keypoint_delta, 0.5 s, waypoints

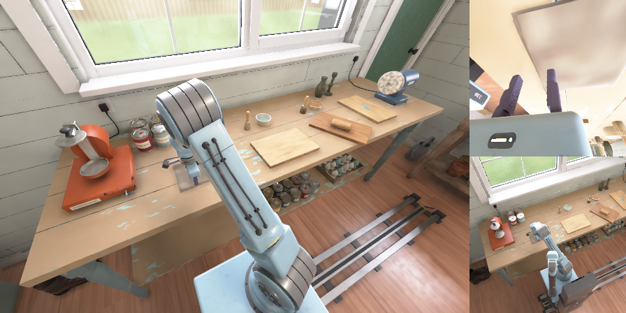R -182 595 492, 2 100 -3, -43 4 90, 43. Base. Camera 1526, 0 70 71, 100 0 0

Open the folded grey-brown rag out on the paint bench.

R500533500500500497500501497 B500500500
